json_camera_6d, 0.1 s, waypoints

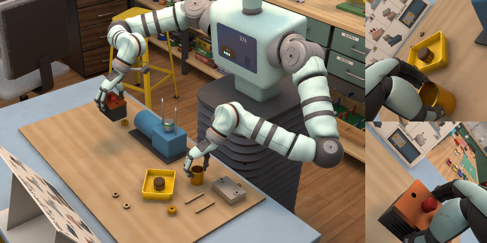R -230 -55 1525, -1 83 55, -78 34 -52, 52, tips 13 6 105, 18 70 105, 3 71 105. L 44 149 1423, -1 83 56, 88 -26 40, 35, tips 13 -16 104, 18 -64 105, 3 -63 105. Base. Camera 1767, 1 -83 -55
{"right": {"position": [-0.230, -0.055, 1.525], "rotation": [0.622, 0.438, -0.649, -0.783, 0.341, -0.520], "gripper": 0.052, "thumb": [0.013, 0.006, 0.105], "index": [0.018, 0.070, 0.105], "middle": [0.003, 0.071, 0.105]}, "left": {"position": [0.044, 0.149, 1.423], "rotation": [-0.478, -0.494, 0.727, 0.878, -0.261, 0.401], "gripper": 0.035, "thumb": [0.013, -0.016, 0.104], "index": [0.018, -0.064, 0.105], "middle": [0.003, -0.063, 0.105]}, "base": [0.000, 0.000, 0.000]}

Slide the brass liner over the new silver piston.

{"right": {"position": [-0.231, -0.057, 1.524], "rotation": [0.622, 0.439, -0.649, -0.783, 0.340, -0.521], "gripper": 0.037, "thumb": [0.015, 0.045, 0.095], "index": [0.017, 0.045, 0.099], "middle": [0.003, 0.057, 0.102]}, "left": {"position": [0.044, 0.146, 1.421], "rotation": [-0.478, -0.494, 0.726, 0.878, -0.260, 0.401], "gripper": 0.020, "thumb": [0.014, -0.035, 0.100], "index": [0.017, -0.050, 0.102], "middle": [0.003, -0.055, 0.103]}, "base": [0.000, 0.001, 0.000]}
